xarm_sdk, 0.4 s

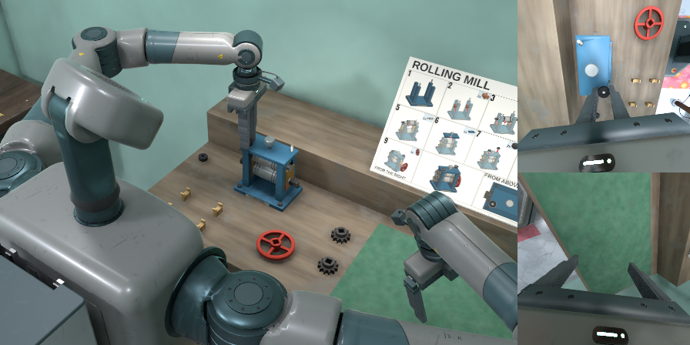R 505 -435 118, 25 -23 -94, 85 -42 33, 120. L 664 157 166, 0 -1 -100, -99 -16 0, 27. Base. Camera -285 -490 1008, 65 42 -64, 55 -84 1
right.set_servo_cartesian([504.9, -434.9, 118.1, 160.8, 4.8, 61.8])
right.set_gripper_position(798)
left.set_servo_cartesian([664.5, 156.5, 165.7, 180.0, -0.4, -80.9])
left.set_gripper_position(177)
base.move(0.0, 0.0, 0.0)

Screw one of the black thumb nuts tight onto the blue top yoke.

right.set_servo_cartesian([505.1, -434.3, 118.2, 160.8, 4.9, 61.9])
left.set_servo_cartesian([665.2, 159.0, 165.5, 180.0, 0.1, -140.6])
left.set_gripper_position(0)
base.move(0.0, 0.1, 0.0)
